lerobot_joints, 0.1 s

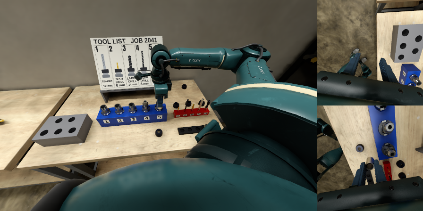R joints 90 71 -86 125 -88 93 -2, 358 -285 995, -1 0 -100, 83 -56 0, 21. L joints 94 50 -83 93 -87 100 -97, 493 266 1052, 0 0 -100, 64 -77 0, 50. Torso joints 410. Base. Head -40 46. Camera 91 -52 1340, 53 -45 -72, -64 -76 0
{"right_j1.pos": 89.5, "right_j2.pos": 71.3, "right_j3.pos": -85.8, "right_j4.pos": 125.5, "right_j5.pos": -87.7, "right_j6.pos": 93.4, "right_j7.pos": -1.6, "right_grip.pos": 19, "left_j1.pos": 94.4, "left_j2.pos": 49.8, "left_j3.pos": -82.8, "left_j4.pos": 92.6, "left_j5.pos": -86.7, "left_j6.pos": 100.5, "left_j7.pos": -96.8, "left_grip.pos": 45, "t1.pos": 410.3, "forward.pos": 0.0, "left.pos": 0.0, "turn_left.pos": 0.0, "pan.pos": -40.1, "tilt.pos": 45.7}

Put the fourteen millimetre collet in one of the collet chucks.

{"right_j1.pos": 90.1, "right_j2.pos": 63.3, "right_j3.pos": -86.0, "right_j4.pos": 118.6, "right_j5.pos": -88.0, "right_j6.pos": 93.6, "right_j7.pos": -0.5, "right_grip.pos": 0, "left_j1.pos": 94.2, "left_j2.pos": 49.9, "left_j3.pos": -82.4, "left_j4.pos": 92.7, "left_j5.pos": -86.9, "left_j6.pos": 100.7, "left_j7.pos": -96.8, "left_grip.pos": 45, "t1.pos": 410.2, "forward.pos": 0.0, "left.pos": 0.0, "turn_left.pos": 0.0, "pan.pos": -40.1, "tilt.pos": 45.7}
